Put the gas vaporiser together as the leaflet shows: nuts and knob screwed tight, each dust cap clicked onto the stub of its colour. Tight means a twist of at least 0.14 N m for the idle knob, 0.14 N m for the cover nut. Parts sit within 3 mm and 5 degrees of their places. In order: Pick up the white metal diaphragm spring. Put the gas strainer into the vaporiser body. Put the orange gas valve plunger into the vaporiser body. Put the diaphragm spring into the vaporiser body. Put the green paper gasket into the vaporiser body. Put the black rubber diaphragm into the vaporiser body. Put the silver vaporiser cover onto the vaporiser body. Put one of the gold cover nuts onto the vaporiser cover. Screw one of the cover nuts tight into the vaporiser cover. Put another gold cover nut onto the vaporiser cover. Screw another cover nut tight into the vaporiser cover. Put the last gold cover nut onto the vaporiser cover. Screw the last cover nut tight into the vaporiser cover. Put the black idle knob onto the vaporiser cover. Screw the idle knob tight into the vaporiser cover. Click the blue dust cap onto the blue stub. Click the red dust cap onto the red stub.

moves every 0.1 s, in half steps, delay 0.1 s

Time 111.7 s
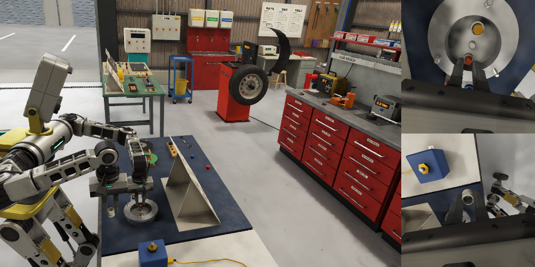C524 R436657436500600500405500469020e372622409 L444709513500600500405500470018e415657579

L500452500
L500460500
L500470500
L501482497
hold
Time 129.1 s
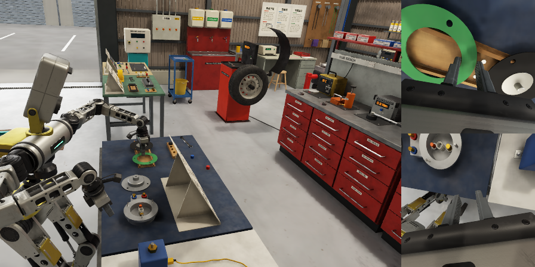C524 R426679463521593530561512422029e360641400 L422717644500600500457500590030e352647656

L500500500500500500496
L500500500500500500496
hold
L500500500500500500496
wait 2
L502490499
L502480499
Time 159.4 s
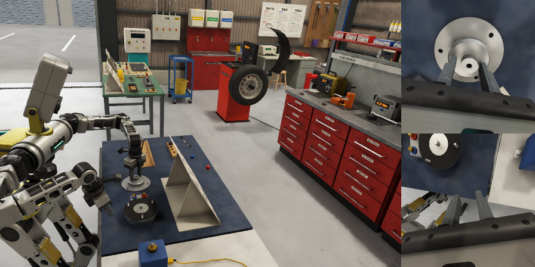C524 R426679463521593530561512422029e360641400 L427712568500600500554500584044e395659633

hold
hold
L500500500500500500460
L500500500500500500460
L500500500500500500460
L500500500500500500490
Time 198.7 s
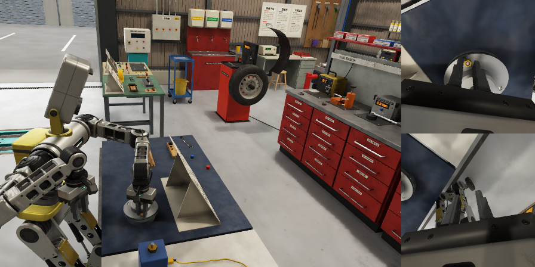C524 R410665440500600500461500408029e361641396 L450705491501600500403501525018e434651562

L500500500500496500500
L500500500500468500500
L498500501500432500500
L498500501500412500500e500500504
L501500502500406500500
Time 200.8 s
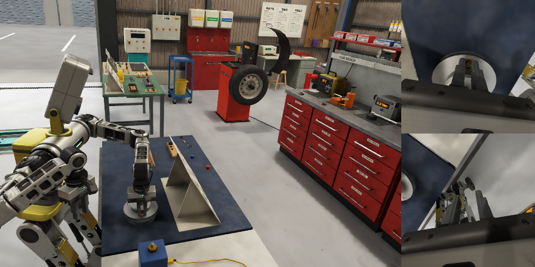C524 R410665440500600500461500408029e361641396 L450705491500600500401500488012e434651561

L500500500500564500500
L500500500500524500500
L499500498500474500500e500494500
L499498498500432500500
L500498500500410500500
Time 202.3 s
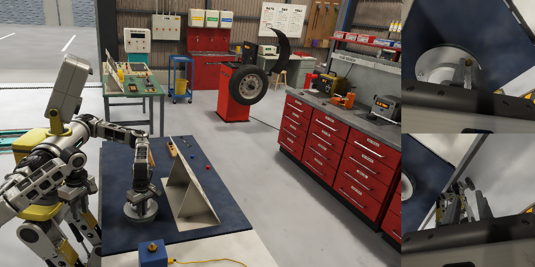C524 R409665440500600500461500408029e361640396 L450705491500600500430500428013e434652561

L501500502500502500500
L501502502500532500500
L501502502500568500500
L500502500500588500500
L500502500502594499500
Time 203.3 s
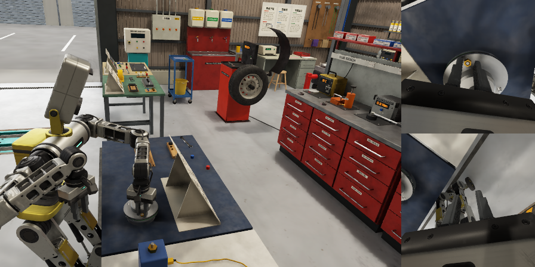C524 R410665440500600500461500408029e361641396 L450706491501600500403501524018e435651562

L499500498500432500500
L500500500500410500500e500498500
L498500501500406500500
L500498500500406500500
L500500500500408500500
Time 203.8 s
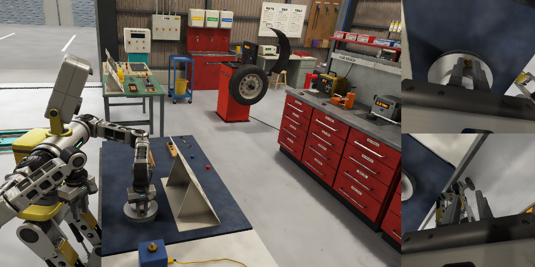C524 R410665440500600500461500408029e362641396 L450706491501600500409501458018e434651562

L502500499500438500500
L499500498500476500500
hold
L500500500500500500491
hold
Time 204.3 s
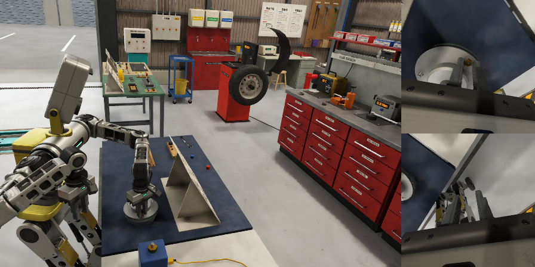C524 R410665440500600500461500408029e361641396 L450706491501600501430501428016e434652561

hold
hold
L500500500500502500500
L500500500500532500500
L500502500500568500500e501492502
L500502500500588500500
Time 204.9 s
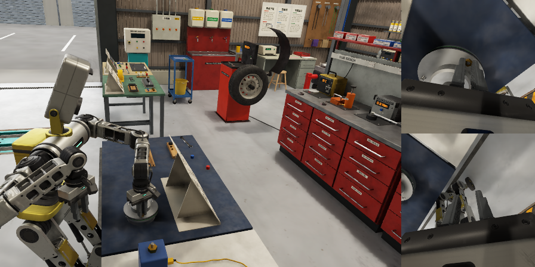C524 R410665440500600500461500408029e361641396 L450706491501600500420501441012e434652561

L500502500500594500500
L499500498500594500500
L499500498500592500500
L499500498500564500500
L499500498500526500500
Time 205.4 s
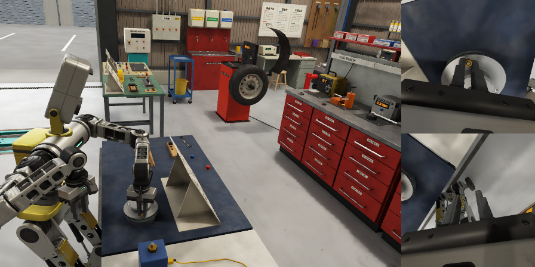C524 R410665440500600500461500408029e361641396 L450706491501600500402501519012e434651562

hold
hold
L497500499500500500506
hold
hold
hold
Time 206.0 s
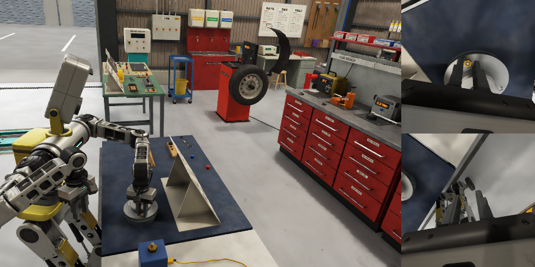C524 R410665440500600500461500408029e361641396 L450706491501600500403501525018e434651562

L500500500500484500500
L500498500500450500500e500496500
L500498500500420500500
L500498500500408500500
L499502498500406500500e499504498
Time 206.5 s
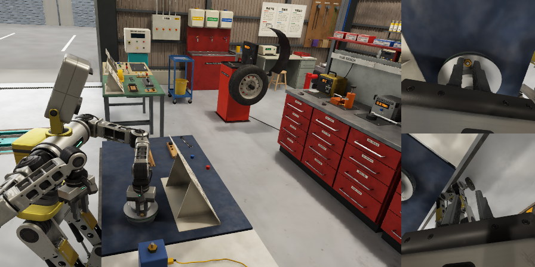C524 R410665440500600500461500408029e361640396 L450705491501600500400501492018e434651561

L499500498498406501500
L500500500498420501500
L501500502500456500500
hold
hold
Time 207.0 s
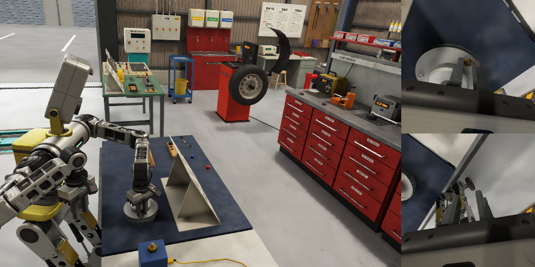C524 R410665440500600500461500408029e361641396 L450705491501600500430500429018e434652562

L500500500500500500491
hold
hold
hold
L500500500500514500500
L500500500500550500500e501492502
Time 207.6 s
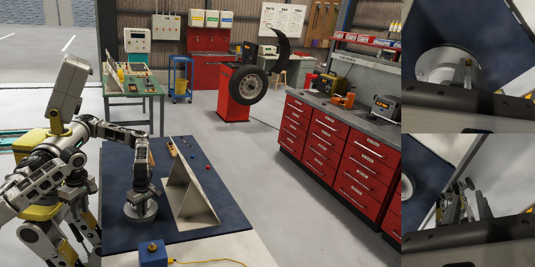C524 R410665440500600500461500408029e362641396 L450705491501600500430501428012e434652561

L500500500500582500500
L500500500500592500500
L500500500500594500500
L499500498500594500500
L497502499500580500506e501492497
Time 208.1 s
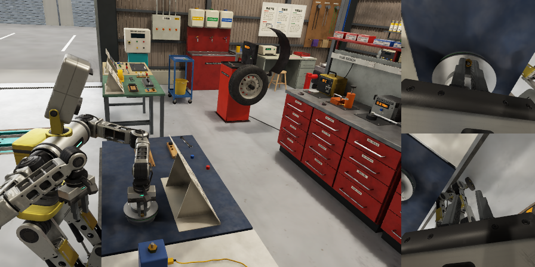C524 R410665440500600500461500408029e362641396 L450705491501600500401501488012e434651562

L497500499500544500500
hold
hold
L500500500500486500500
L500500500500450500500
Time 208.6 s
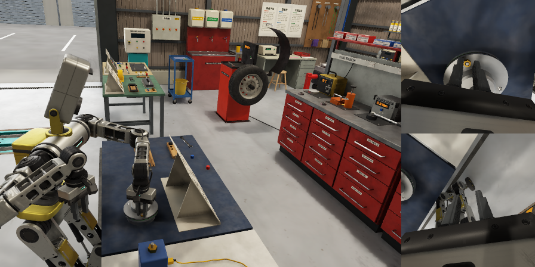C524 R410665440500600500461500408029e361641396 L450706491501600500403501525018e435650562

L500500500500420500500
L500500500500408500500
L500500500500406500500
L500500500500406500500e500500500
L500500500500420500500
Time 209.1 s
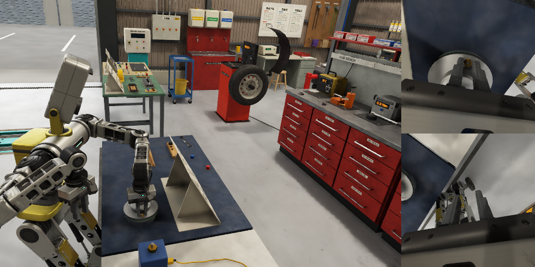C524 R410665440500600500461500408029e361641396 L450705491501600500409501458018e434652561

L500500500500456500500
hold
hold
L500500500500500500491
hold
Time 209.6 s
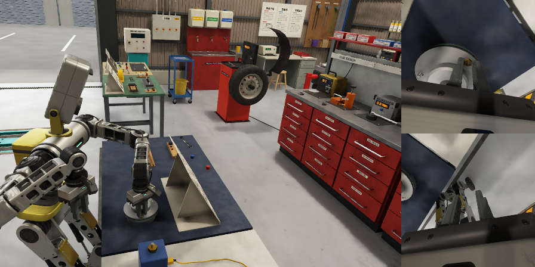C524 R410665440500600500461500408029e362641396 L450706491501600500430501428018e434652561

hold
hold
L500500500500514500500
L500500500500550500500
L500500500500582500500
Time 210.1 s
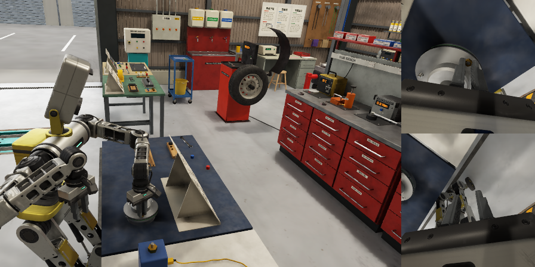C524 R410665440500600500461500408029e362641396 L450706491501600500428501431012e434652561

L500500500500592500500
L500500500500594500500e501492502
L499500498501594502500
L497500499501580502514
L497500499500544500506
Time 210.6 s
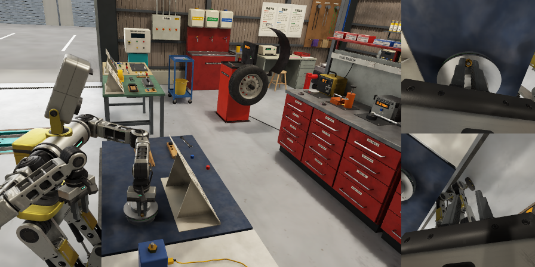C524 R410665440500600500461500408029e361641396 L450706491501600500400501505012e434651562

hold
hold
L503500501500484500500
L502500499500450500500
L500500500500420500500e500498500
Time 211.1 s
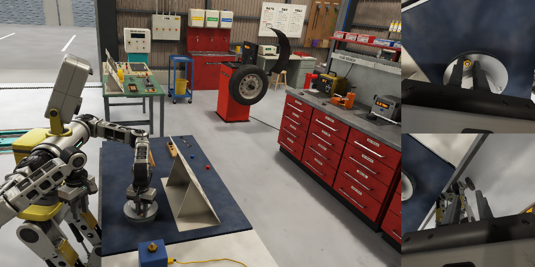C524 R410665440500600500461500408029e361641396 L450706491501600500402501521018e434651562

L500500500500408500500
L501500502500406500500
L500500500500406500500
L500498500500420500500
L499498498500456500500
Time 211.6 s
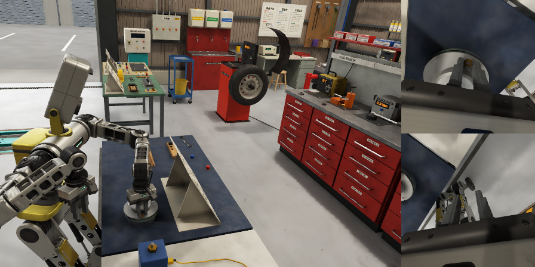C524 R410665440500600500461500408029e361641396 L450706491501600500418501443018e434652561

hold
hold
L500502500500500500491
hold
L500500500
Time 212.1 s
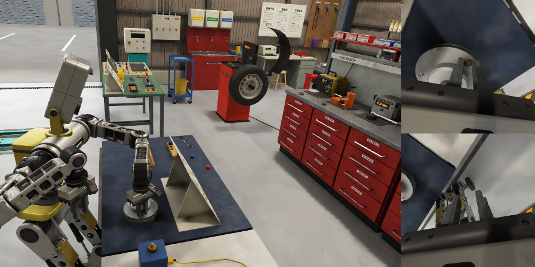C524 R410665440500600500461500408029e361641396 L450705491501600500430501428018e434652561

hold
L500500500500516500500
L500500500500550500500e501492502
L500500500500580500500
L500502500500592500500
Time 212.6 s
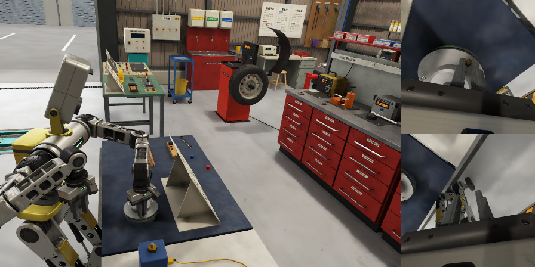C524 R410665440500600500461500408029e361641396 L450705491501600500420501440012e434652561

L500502500500594500500
L499502498500594500500
L499502498501580502500e499494503
L499502498501544502500
L497502499500514500500
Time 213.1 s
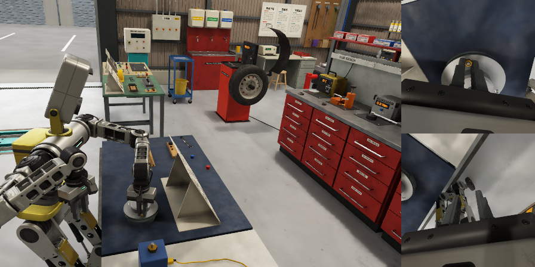C524 R410665440500600500461500408029e361641396 L450706491501600500402501519012e434651561

hold
hold
L500500500500500500500
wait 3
L500500500500500500506
hold
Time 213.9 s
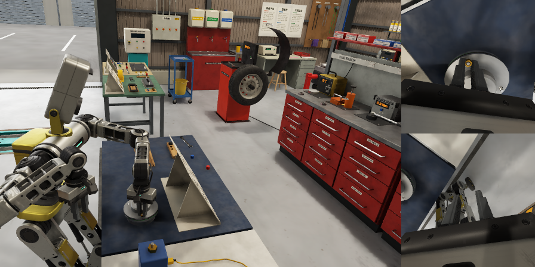C524 R410665440500600500461500408029e361641396 L450706491501600500403501525012e434650561

hold
hold
L500500500500490500500
L499500498500456500500
L499502498500422500500
L499502498500408500500
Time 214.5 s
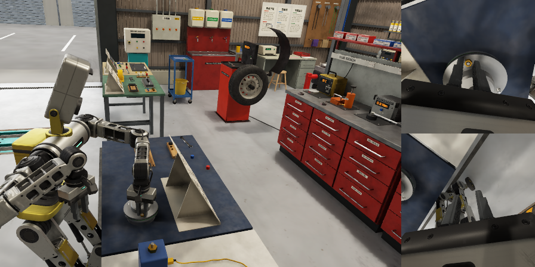C524 R410665440500600500461500408029e361641396 L450705491501600500401501512018e434651561

L500500500500406500500e499502503
L500500500498406501500
L500500500500416500500
L498500501500448500500
hold
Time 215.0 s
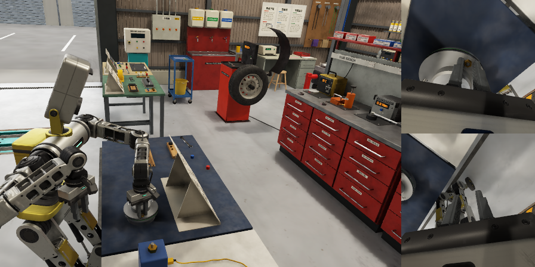C524 R410665440500600500461500408029e361641396 L450706491501600500425501434018e434652561

hold
L500500500500500500491
hold
hold
hold
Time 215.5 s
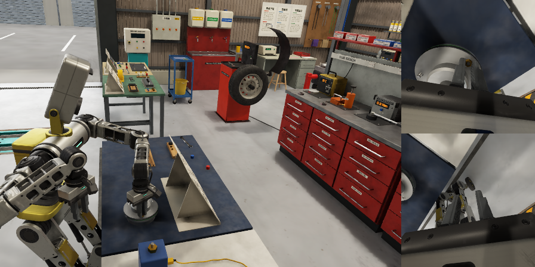C524 R410665440500600500461500408029e361641396 L450706491501600500431501428012e434652561

L500500500500510500500
L500502500500544500500
L501502497500576500500e500492500
L501502497500592500500
L501502497500594500500
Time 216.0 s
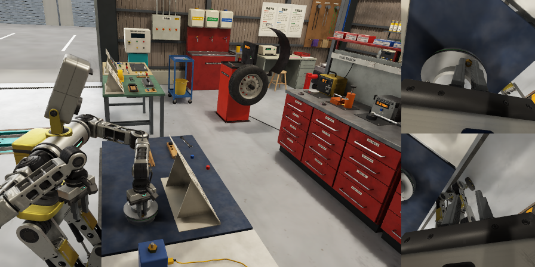C524 R410665440500600500461500408029e361641396 L450706491501600500413501452012e434652561

L499502498500594500500
L499502498500586500506
L499502498500552500500
L499502498500518500500
hold
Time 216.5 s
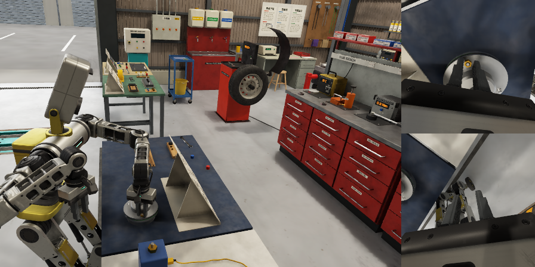C524 R410665440500600500461500408029e361641396 L450706491501600500403501524018e434651561

L501498502500490500500
L501498502500456500500e501496502
L500498500500424500500
L500500500500410500500
L498500501500406500500e500502500
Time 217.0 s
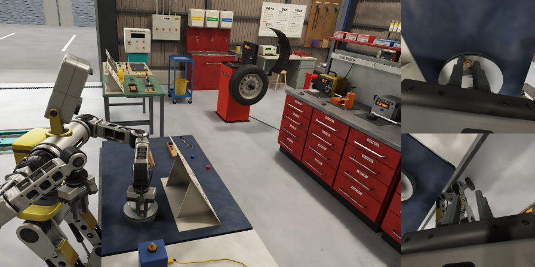C524 R410665440500600500461500408029e361641396 L450706491501600500400501495018e434651561

L498500501500406500500
L500498500500414500500
L499500498498448501500
L499500498
L500500500500498500500
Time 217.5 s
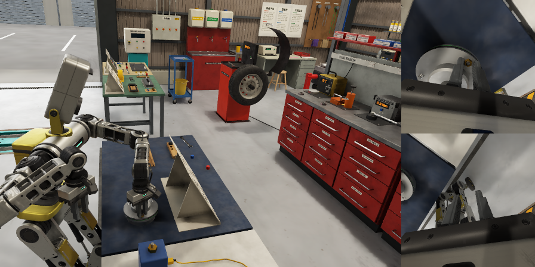C524 R410665440500600500461500408029e361641396 L450706491501600500430500429018e434652561

L500500500500500500491
hold
hold
hold
L500500500500510500500
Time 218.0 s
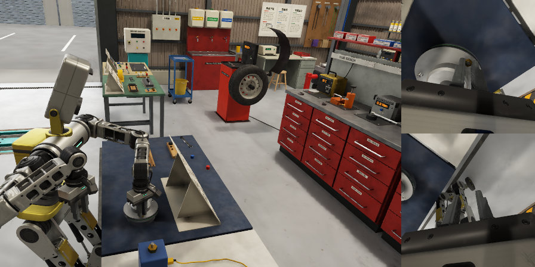C524 R410665440500600500461500408029e361641396 L450706491501600500431500428012e434652561

L500500500500544500500
L500500500500576500500e501492502
L500500500500590500500
L497502499502594499500
L497502499502594499500
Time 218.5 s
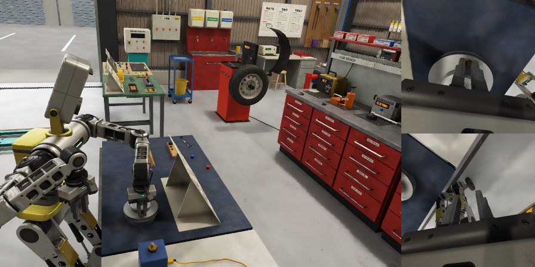C524 R410665440500600500461500408029e361641396 L450706491501600500403500476012e434651562

L496502500500586500514
L496502500501552502506
hold
L500500500500502500500
L500500500500490500500
